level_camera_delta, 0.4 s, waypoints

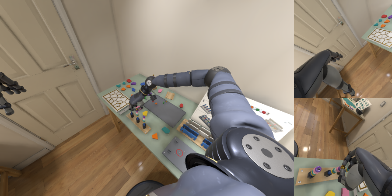R -71 520 430, 0 100 -1, -96 0 -27, 2, tips 17 34 106, 19 58 108, 7 44 65, -10 42 57, -22 41 52. L -442 229 235, 0 100 0, 51 0 -86, 96, tips 15 12 123, 21 -106 124, 4 -106 125, -13 -107 122, -28 -104 102. Base. Head -31 44. Camera 668, 0 69 73, 100 0 0

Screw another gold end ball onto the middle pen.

R502500501500556500498t501502498i501495498m500500500r500500500l500500500 L499500501 B500500500 E501500
